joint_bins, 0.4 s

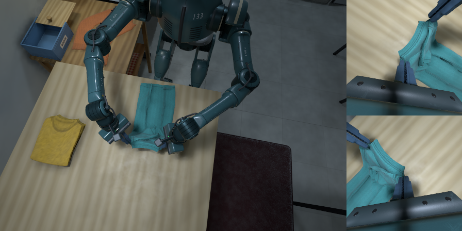R joints 93 16 -89 44 -74 71 -38, 669 -87 111, 20 39 -90, 90 -43 2, 3. L joints 91 19 -85 57 -82 71 -25, 644 67 111, 22 -37 -90, -88 -48 -2, 3. Torso joints 260. Base. Camera 774 118 884, -33 -6 -94, -28 96 4

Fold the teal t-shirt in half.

135 149 131 168 130 137 124 4 134 145 130 167 128 132 142 0 128 128 128 128
